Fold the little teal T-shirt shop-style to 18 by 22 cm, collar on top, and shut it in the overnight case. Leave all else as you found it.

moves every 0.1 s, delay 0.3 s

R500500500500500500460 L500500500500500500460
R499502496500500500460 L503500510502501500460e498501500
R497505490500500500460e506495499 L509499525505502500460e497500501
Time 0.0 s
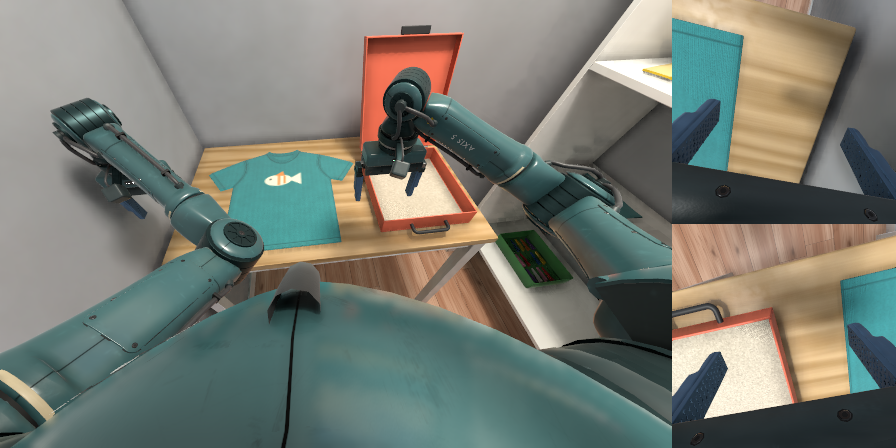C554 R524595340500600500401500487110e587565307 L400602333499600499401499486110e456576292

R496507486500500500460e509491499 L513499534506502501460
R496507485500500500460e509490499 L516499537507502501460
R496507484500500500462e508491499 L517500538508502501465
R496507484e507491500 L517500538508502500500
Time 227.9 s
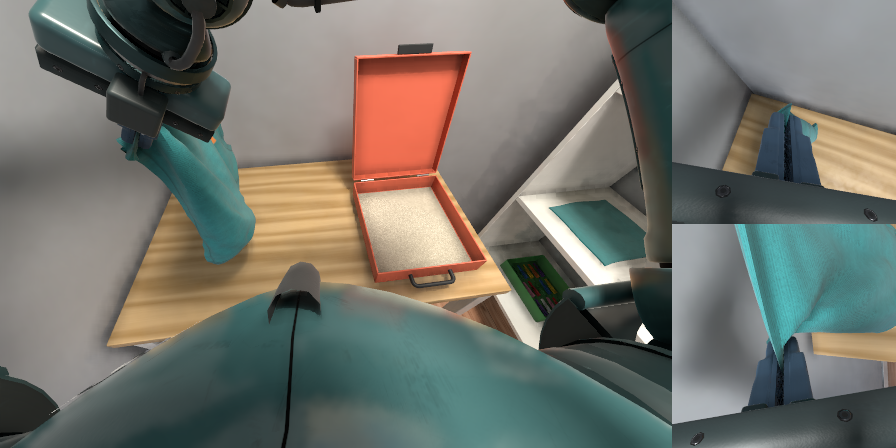C554 R439536310429567523570568521003e551498311 L414522384462576553592527528003e409499288

R494485520507502503500 L468487510504498504500e502499501
R497490513505502502500 L480492507503499503500
L492496503
L499500500501500501500
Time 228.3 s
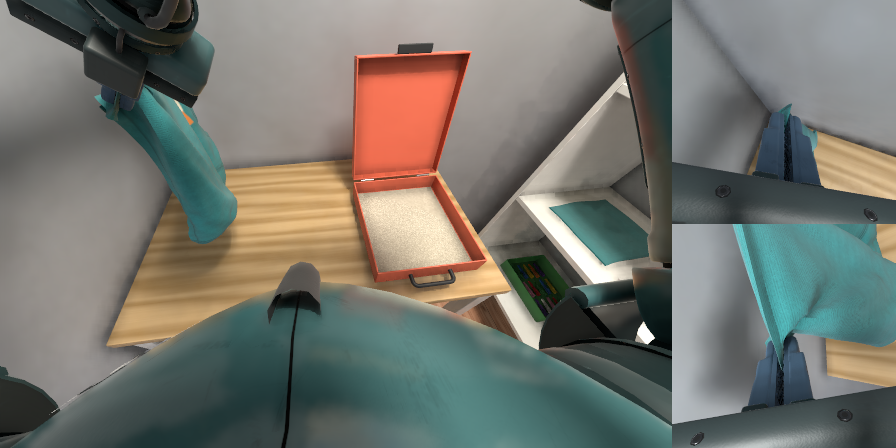C554 R435529318426560531567569525003e550497310 L400516388456570556589531532003e409499288

L500500500
R500500500
hold
hold
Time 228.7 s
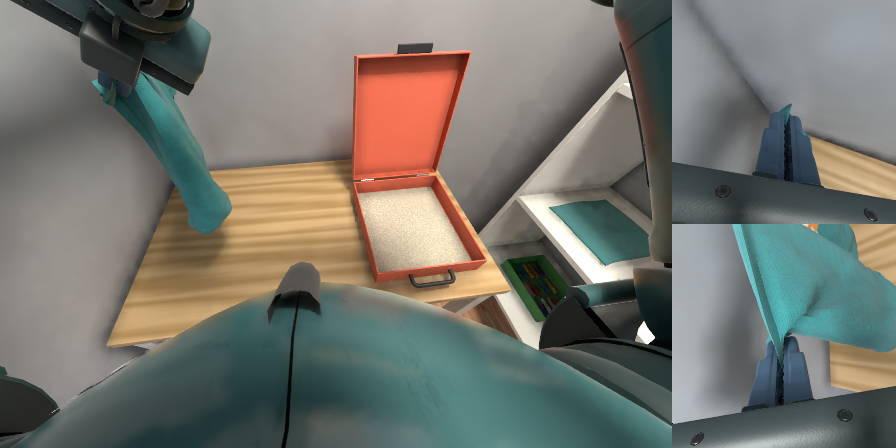C554 R435528319426559533567569526003e550496310 L398515389455569557589532533003e409499288

hold
hold
hold
hold
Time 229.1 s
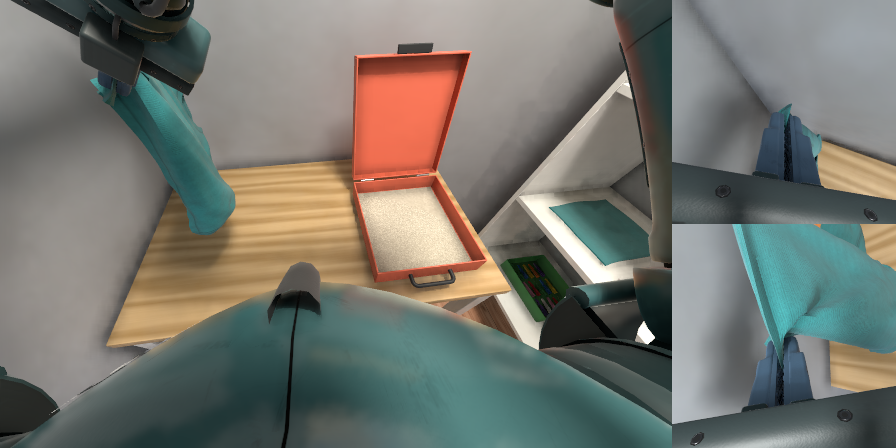C554 R435528319426559533567569526003e550496310 L398515389455569557589532533003e409499288

hold
hold
hold
hold
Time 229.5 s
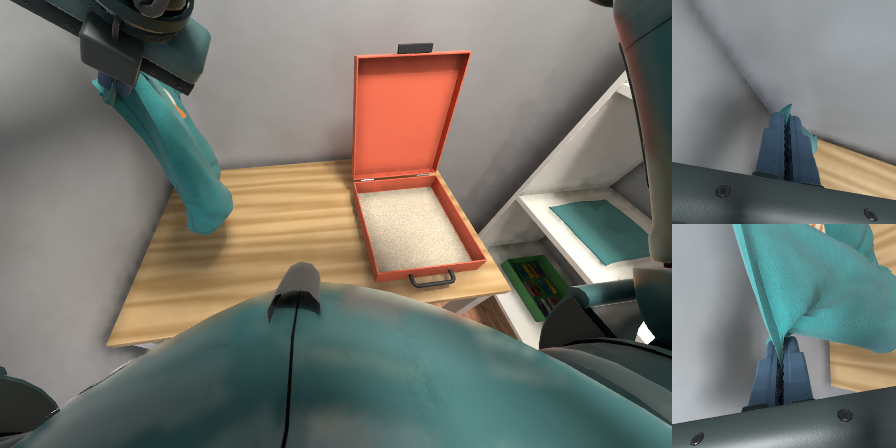C554 R435528319426559533567569526003e550496310 L398515389455569557589532533003e409499288

hold
hold
hold
hold
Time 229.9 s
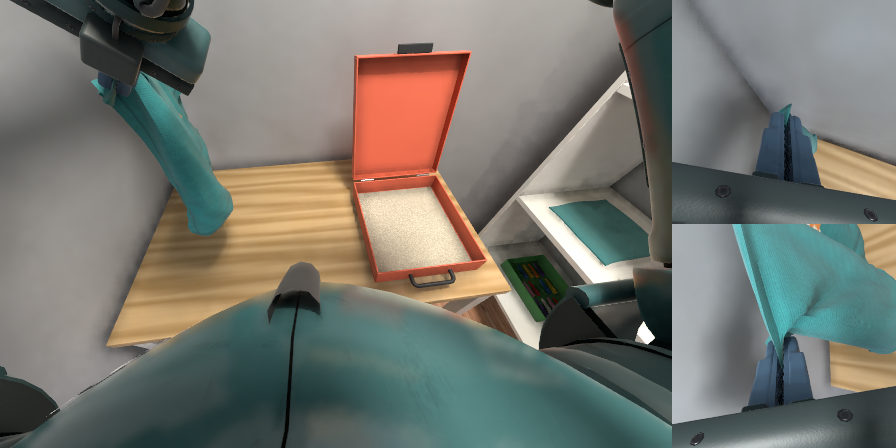C554 R435528319426559533567569526003e550496310 L398515389455569557589532533003e409499288

hold
hold
hold
hold
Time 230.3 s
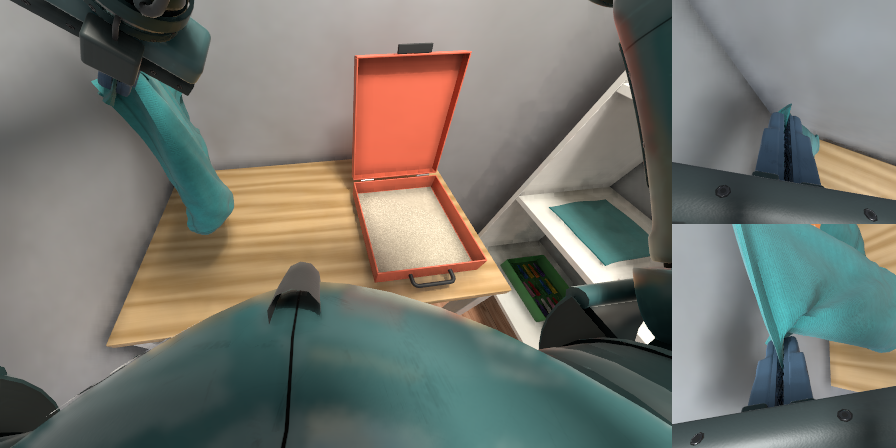C554 R435528319426559533567569526003e550496310 L398515389455569557589532533003e409499288

hold
hold
hold
hold
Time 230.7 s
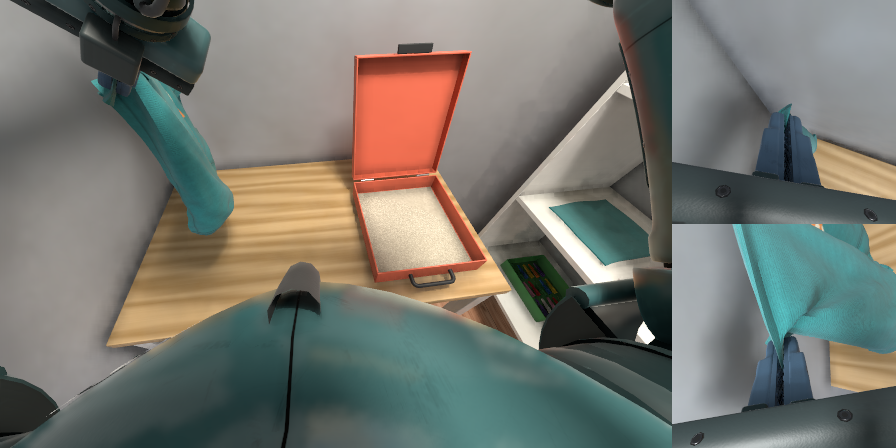C554 R435528319426559533567569526003e550496310 L398515389455569557589532533003e409499288

hold
hold
hold
hold
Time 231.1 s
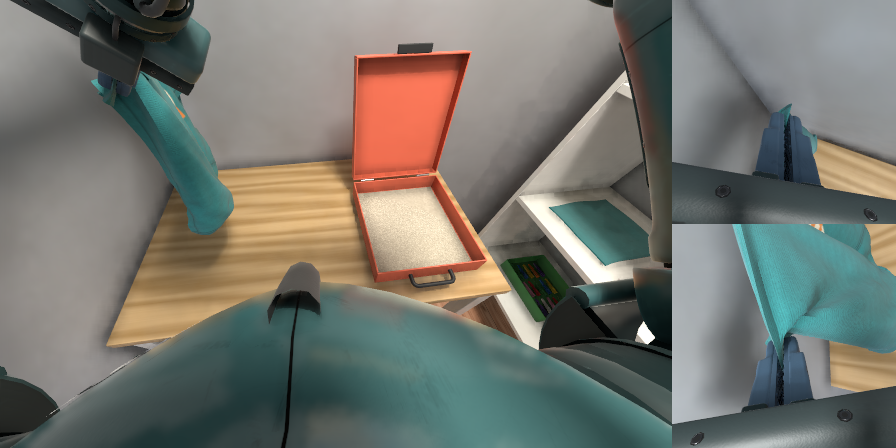C554 R435528319426559533567569526003e550496310 L398515389455569557589532533003e409499288

hold
hold
hold
hold
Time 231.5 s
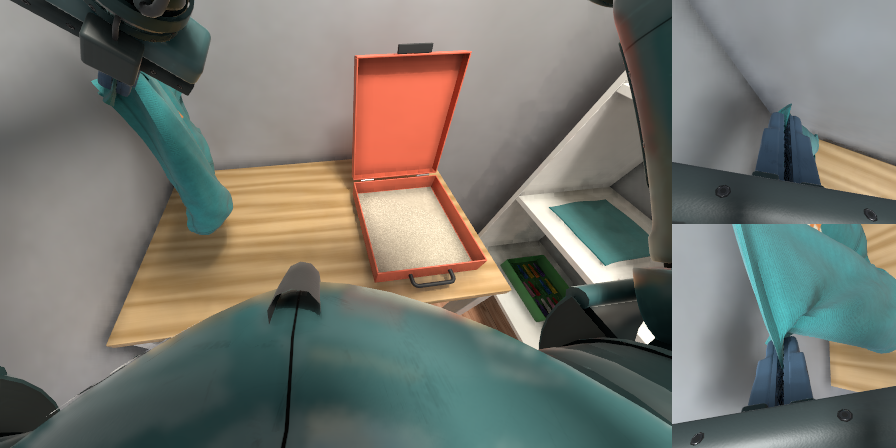C554 R435528319426559533567569526003e550496310 L398515389455569557589532533003e409499288

hold
hold
hold
hold
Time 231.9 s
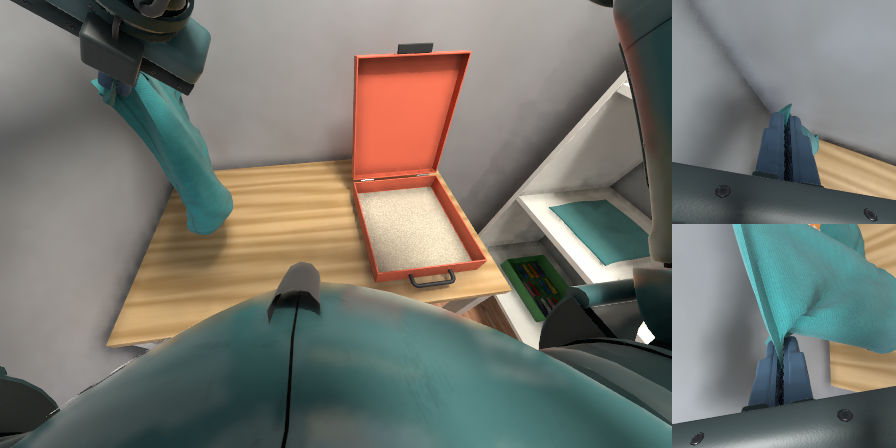C554 R435528319426559533567569526003e550496310 L398515389455569557589532533003e409499288

hold
hold
hold
hold
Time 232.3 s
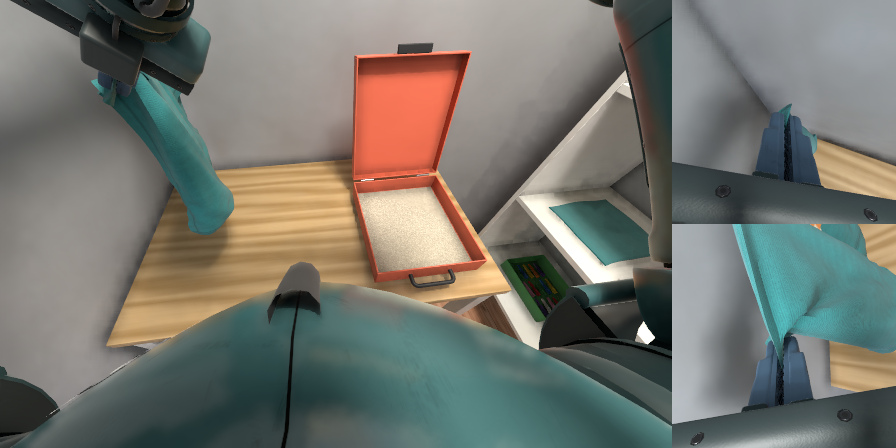C554 R435528319426559533567569526003e550496310 L398515389455569557589532533003e409499288

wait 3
R501501500 L502503501500500500500
R503508500499501500500 L515516504499503497500
R506516501498502499500 L529531508499505494500
R506520501497503498500 L535539508499506493500
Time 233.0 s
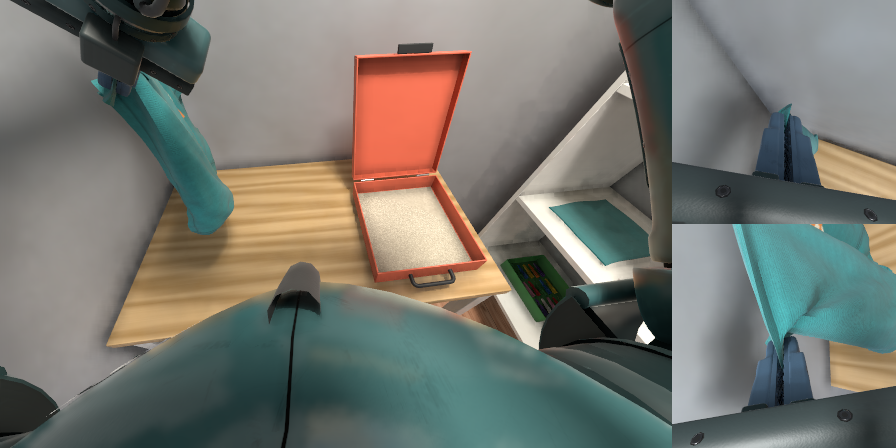C554 R435528319426559533567569526003e550497310 L399515389455569557589532533003e409499288

R506519500497503498500 L535538506499507493500
R504518498497503498500 L532535505499507493500e497510504
R504517498497503499500 L530533504499506494500
R503516498497503499500 L528531504499505495500
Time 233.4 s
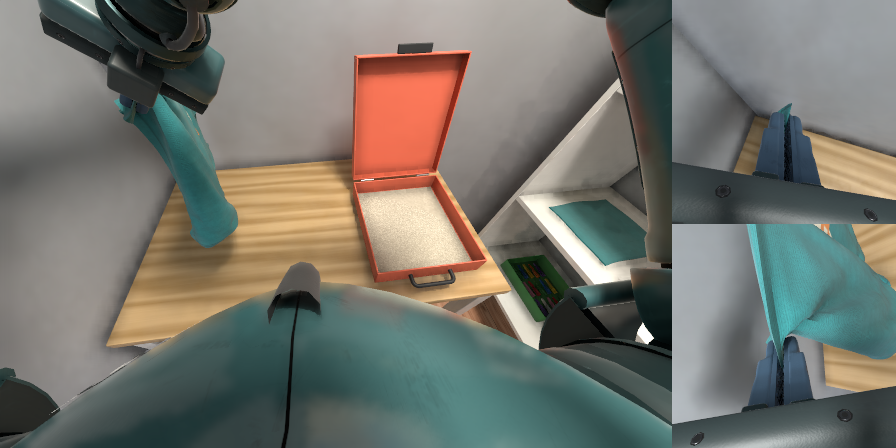C554 R437535319429561534569569521003e550499311 L412529392466573559594524525003e408504290

R503515498497503499500 L525528504499505495500
R501513496497502499500e497500500 L521523504500504495500
R501512495497502499500 L518521502500503496500
R501509495497502499500 L514516502499503498500
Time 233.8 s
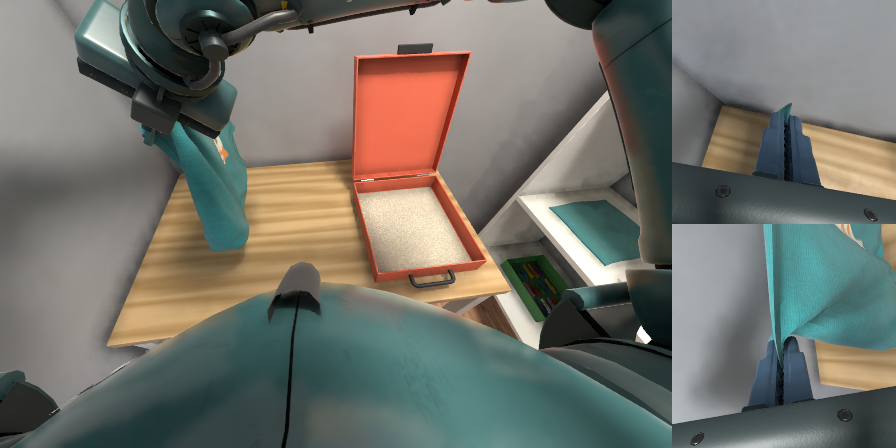C554 R438543318431564534571569515003e550501312 L424543394477577560597516516003e408508292

R501509494497502499500 L511512501499502498500
R500507490496502500500 L509508496498500499500
R498506485495502500500 L508506489497500499500
R496504478494501501500 L507504480495500499500
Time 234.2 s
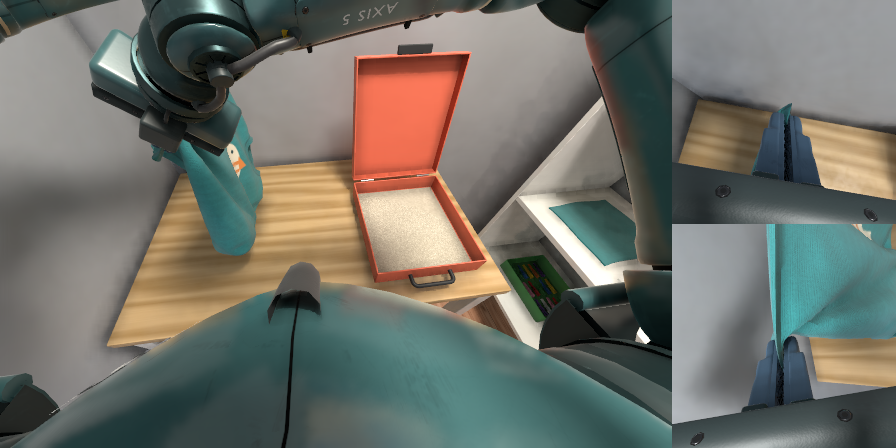C554 R439547317433566533572568510003e549501312 L430549394482578560598513513003e409512294

R495503472494500501500 L506503473493499499500
R494503469494499501500 L507503470492499499500e492491492
R494503470493499501500 L508502471492499499500
R496504476494499501500e492499498 L506503475493499499500
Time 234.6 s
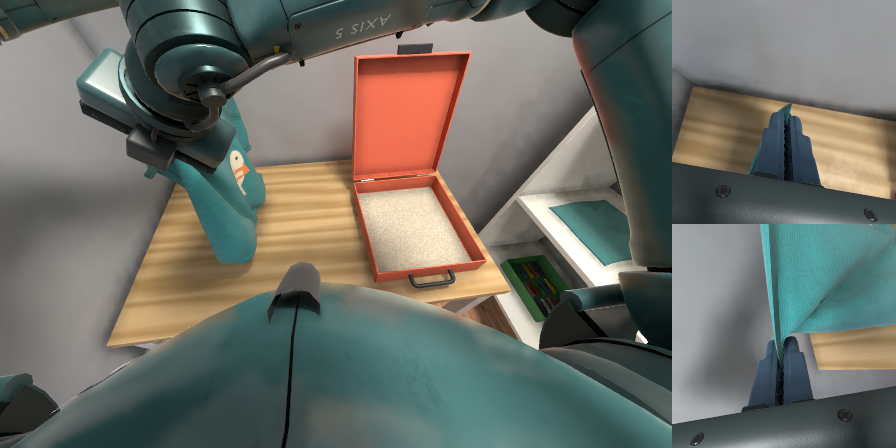C554 R437549306433568528572570503003e546502312 L433552385482583553598512513003e406511292

R497505482495499500500 L505503480495499499500
R501508489497498500500 L505504488497499499500
R504512494498497499500 L506504493498500499500
R510516498500497497500 L507504496
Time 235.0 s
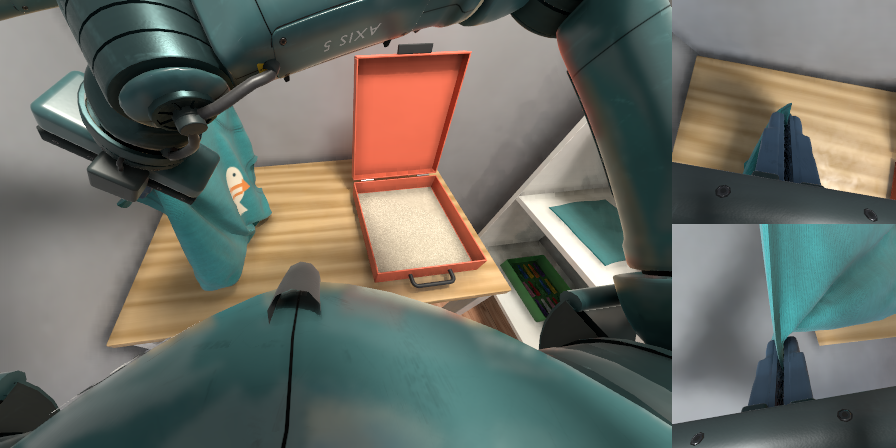C554 R436551298432570522571570499003e543501312 L435553377483587547598512514003e403508289

R514520499501497496500 L507504497499500499500
R518523500502496495500 L506504498499500498500
R522525501502496494500 L506504499499500497500
R526528503503495493500e513503502 L507504500500500497500
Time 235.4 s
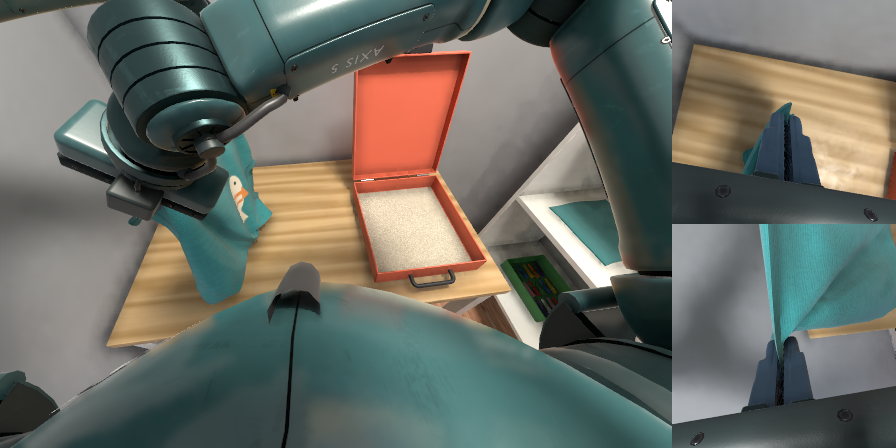C554 R439557296433572519574568501003e544504313 L438554374484588545598511514003e403508290

R526528502503495493500 L507504500500500497500
R517518501502497495500 L505503500
hold
hold
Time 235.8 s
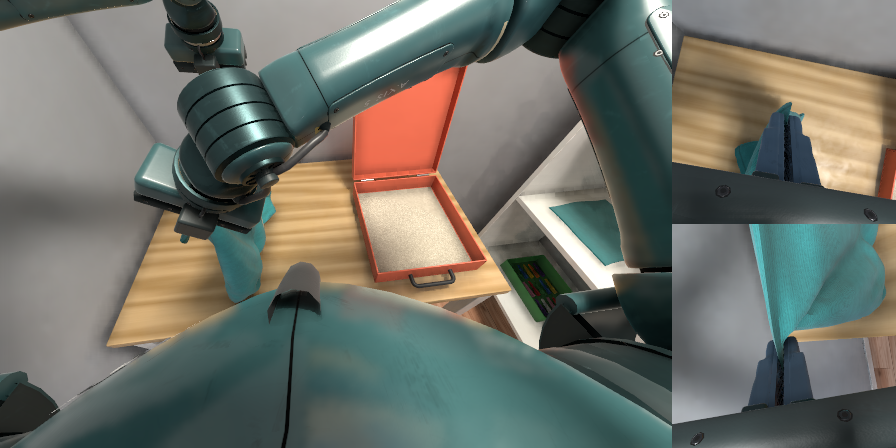C554 R449568297439577517579561509003e550506315 L441556374487589544599508514003e404509290

R500500500
hold
hold
hold
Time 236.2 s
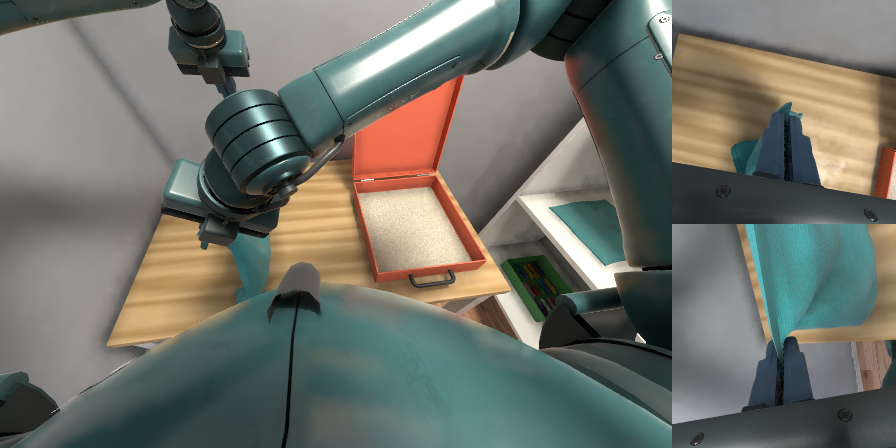C554 R451570297440578517580559510003e550506315 L441556374488589544599507514003e404510290

hold
hold
hold
hold
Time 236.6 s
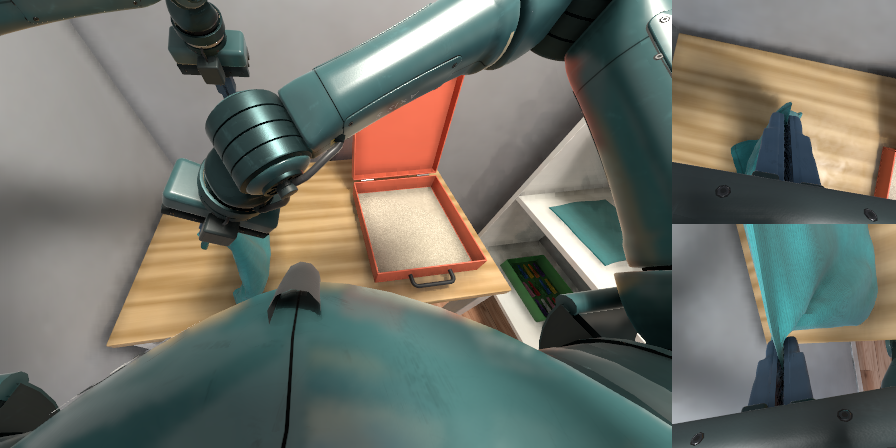C554 R451570297440578517580559510003e550506315 L441556374487589544599507514003e404510290

hold
hold
hold
hold
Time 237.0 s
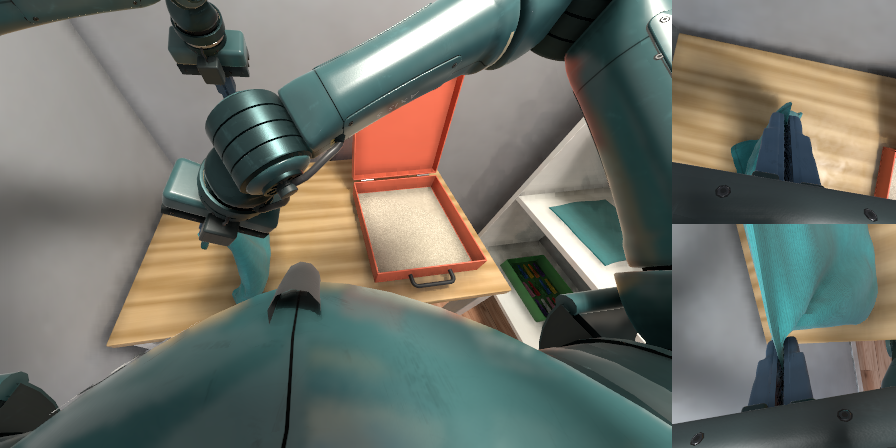C554 R451570297440578517580559510003e550506315 L441556374487589544599507514003e404510290

hold
hold
R509508502501500496500 L509508502501500498500
R518517503502500493500 L518516503501500496500
